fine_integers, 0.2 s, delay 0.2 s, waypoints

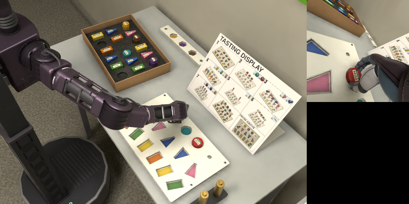R 417 -469 23, 2 2 -100, 82 57 2, 38, tips 12 15 104, 20 66 106, 5 65 105, -8 36 47, -18 35 43. Base. Camera -200 -978 1119, 43 45 -78, 73 -69 0
41662,-46944,2255,14531,27789,370,3831,1234,1457,10422,2028,6563,10558,548,6534,10493,-845,3608,4670,-1810,3462,4284,0,0,0

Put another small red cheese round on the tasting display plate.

41722,-46905,3490,14528,27783,394,5380,1205,372,10438,2040,7535,10570,547,7510,10518,-864,3546,4706,-1767,3424,4317,-36,25,6
